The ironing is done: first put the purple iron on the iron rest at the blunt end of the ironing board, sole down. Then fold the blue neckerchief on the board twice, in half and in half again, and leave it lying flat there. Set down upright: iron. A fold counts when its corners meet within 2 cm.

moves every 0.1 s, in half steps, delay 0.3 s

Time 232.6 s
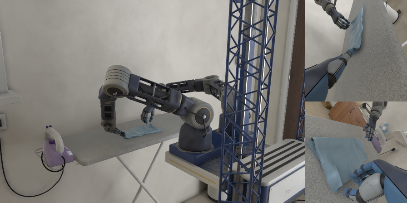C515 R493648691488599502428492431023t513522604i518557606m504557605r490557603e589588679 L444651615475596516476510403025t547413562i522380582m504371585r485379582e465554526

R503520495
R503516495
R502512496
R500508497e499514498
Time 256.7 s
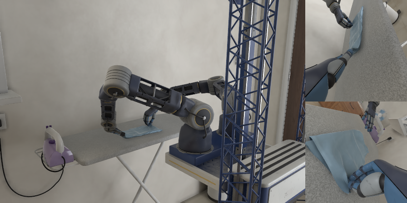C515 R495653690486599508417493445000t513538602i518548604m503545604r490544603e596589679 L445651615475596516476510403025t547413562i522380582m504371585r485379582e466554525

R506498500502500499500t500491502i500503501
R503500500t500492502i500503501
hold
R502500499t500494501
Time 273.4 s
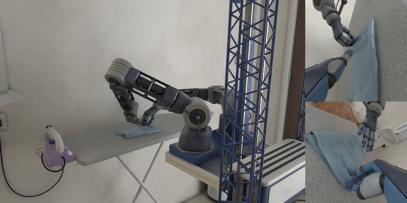C515 R493654691475597498422478442000t514538600i518547603m504549603r489549602e597604678 L469650648475596516476510404023t547413562i522382585m504371585r485379582e464551558

R502498499505506496500t500498501i499499500m500500501r500498500
hold
R500498497i500499500
Rm500499500r500499500
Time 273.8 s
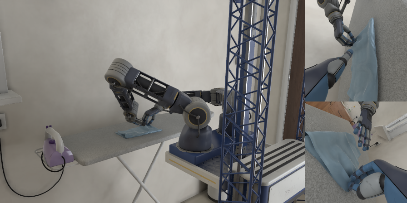C515 R493654691471596498419474448001t513535602i518548604m504550604r489548602e601606678 L469650648475596516476510403023t547413562i522382585m504371585r485379582e464551558

Rt500501500
R502496499r500499500
R502494499i500499500
R499492496495500504500m500499500
R498490494492500509500
R497492497493500514500t500498501i500501500m499500500r500501500
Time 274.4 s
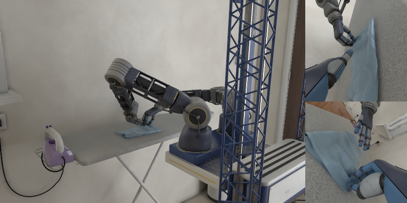C515 R493654691472596499418475448000t513536602i518547604m504549605r489546602e600604678 L469650648475596516476510404023t547413562i522382585m504371585r485379582e464551558

R497494497492500515500t500494502i500503501m500502500r500505500
R497494497t499492502i500505501m500504500r500507500
R500494497
R502492499t500496501
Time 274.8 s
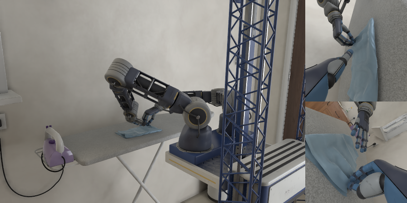C515 R492652690465593494420467449000t513535603i518547604m503548605r489546602e602609677 L469650648475596516476510403023t547413562i522382585m504371585r485379582e464551558

R502490499
R502486499
R503486500
R503484503505500493500
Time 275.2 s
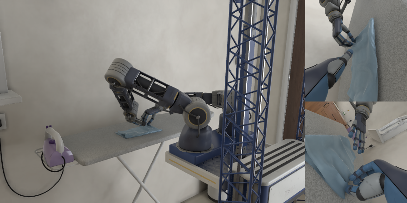C515 R491651690463593493421464450011t512528604i518551605m504552605r489552602e602609677 L469650648475596516476510403023t547413562i522382585m504371585r485379582e464551558

R501482504510500484500
R498484504513500481500e481454505
R498486507513500481500
R498490507510500484500
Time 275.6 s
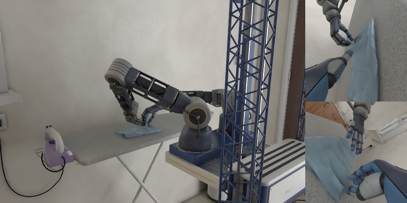C515 R492648690466594495420469449013t513527605i518551605m504552605r489552602e601603678 L469650648475596516476510403023t547413562i522382585m504371585r485379582e464551558

R498492507508500488500
R500496503505500493500
hold
hold
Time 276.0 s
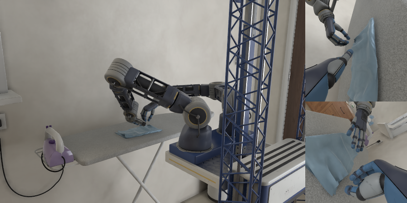C515 R491646692478597502417482447013t513527605i518551605m504552605r489552602e597596679 L469650648475596516476510403023t547413562i522382585m504371585r485379582e464551558

hold
R503498495503504500500
R506500492506506500500
R508502491508508501500
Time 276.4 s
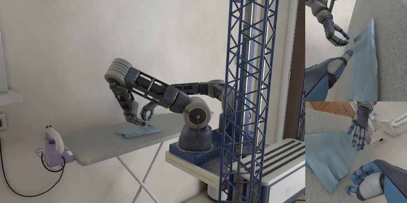C515 R491646693481598504416486447013t513527605i518551605m504552605r489552602e596594679 L469650648475596516476510403023t547413562i522382585m504371585r485379582e464551558

R511504488511512501500
R511504485511512501500
R511504485511512501500
R511506488511512501500
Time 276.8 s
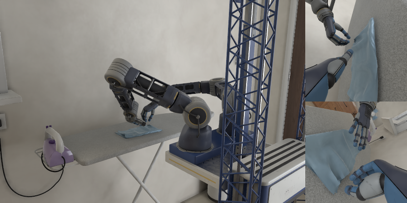C515 R493647691481598511413489452013t513527605i518551605m504552605r489552602e600590679 L469650648475596516476510403023t547413562i522382585m504371585r485379582e464551558

R511506488510512502500
R510508487510512502500 L504500502
R508508488510512499500 L508500506
R506510492506506500500 L510500512
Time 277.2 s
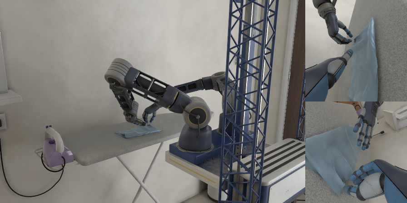C515 R495648689482596520409492459013t513527605i518551605m504552605r489552602e602583679 L469650648475596516476510403023t547413562i522382585m504371585r485379582e464551558

R503510495 L511502517
R502512499 L515504518
R502508499 L517504520
R502506499 L515506518
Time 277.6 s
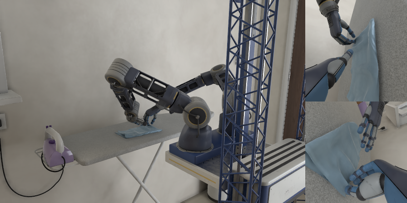C515 R496651688482595526407493464013t513527605i518551605m504552605r489552602e601573677 L471650650475596516476510404023t547413562i522382585m504371585r485379582e464551560

R502504499t500503500i500497500m500497501r500497500 L515510518
R500502497496500508500t500506498i500498499m500499500r500495500 L513512518
R500500497494500518500t501510497i500495498m500498499r500495500 L513514515
R500500497491500526500t501512496i500494498m500498498r500496500 L510516512
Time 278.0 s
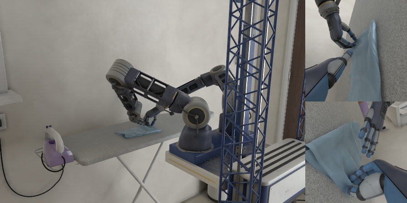C515 R496653688482595526407493464011t513527605i518551605m504552605r489552602e600574677 L474653655475596516476510403023t547413562i522382585m504371585r485379582e464553566

R500500497489500527500m500498499 L509518511e492528512
R500500500493500519500 L506518508
L505516506
R500498497 L504514502
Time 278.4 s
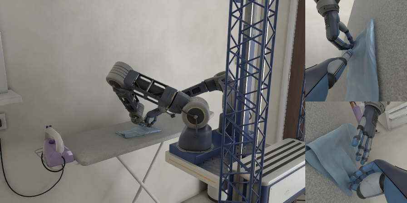C515 R495653687467592520410475465000t513536602i518547604m504549604r489546602e609587678 L477656658475596516476510403023t547413562i522382585m504371585r485379582e463557570

L502512499
L502508499
L502504499i501498497
R500494497 Li501500499
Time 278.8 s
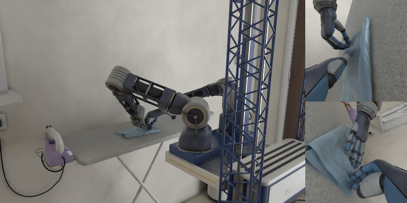C515 R495653687463591519411471465000t513536602i518547604m504548604r489546602e611591678 L477660659475596516476510403024t547413562i522382584m504371585r485379582e462561571

R500492497 Li501500499
R500490497 Li502500498
R499488496 Li502499498
R496488493 Li502499497
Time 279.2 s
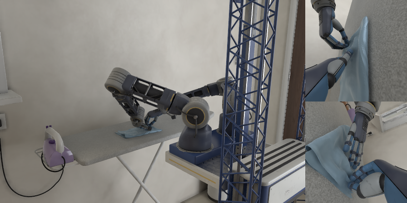C515 R495652687464591519411472465000t513536602i518547604m504548604r489546602e611590678 L477660659476595517476511404024t547413562i521381584m504371585r485379582e462562571

R495490491 Li502499496
R494492490
R494494490 L502500499i502497493
Re493500501 Li502498495
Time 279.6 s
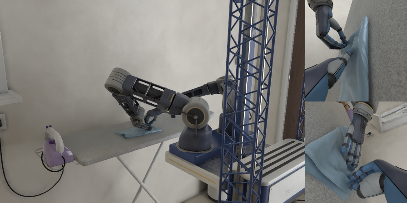C515 R494651686464591519411472465000t513536602i518547604m504548604r489546602e610588678 L477660659476595517476511404024t547413562i522381583m504371585r485379582e461562570

R500498497 Li500499499
Li499501503
Li499501504
Li499502503
